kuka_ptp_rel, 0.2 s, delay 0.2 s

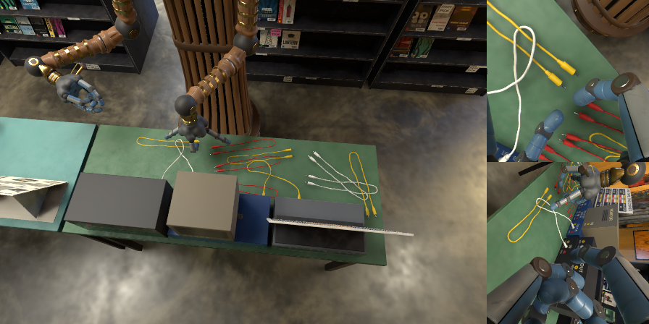R joints -46 -9 92 100 78 -116 -32, 444 -377 1041, 33 86 -40, 87 -10 49, 0, tips 0 17 152, 17 0 179, 0 -24 111, -17 0 179. L joints -8 -1 -20 100 0 -100 28, 479 31 863, 0 0 -100, -100 0 0, 26, tips 0 23 163, 146 0 158, 0 -22 162, -144 0 159. Torso joints 589. Base. Camera 1104 346 2061, -41 -7 -91, -11 99 -3

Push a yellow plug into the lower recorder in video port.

R: PTP_REL {A1 0.12, A2 0.03, A3 -0.07, A4 0.03, A5 -0.03, A6 -0.05, A7 -0.01}
L: PTP_REL {A1 -0.53, A2 0.99, A3 -0.44, A4 -3.51, A5 0.46, A6 2.73, A7 1.01}
L: GRIP(25.8)
